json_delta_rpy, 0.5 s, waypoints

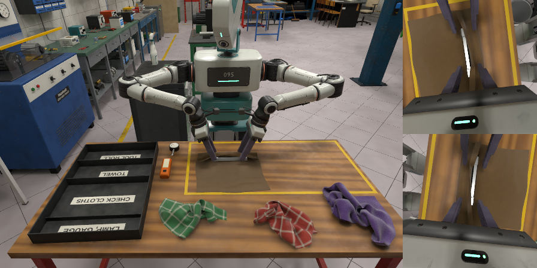R 397 -79 861, 0 34 -94, 100 0 0, 48. L 396 49 859, 0 -34 -94, -100 -1 0, 48. Base. Camera 1299 -106 1535, -85 -2 -53, -1 100 -2

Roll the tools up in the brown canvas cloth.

{"right": {"position": {"x": -0.2, "y": -0.1, "z": 0.1}, "rotation": {"roll": 0.0, "pitch": -0.1, "yaw": 0.0}, "grip": 0.19}, "left": {"position": {"x": 0.0, "y": 0.0, "z": 0.1}, "rotation": {"roll": 0.0, "pitch": -0.1, "yaw": 0.0}, "grip": 0.19}}
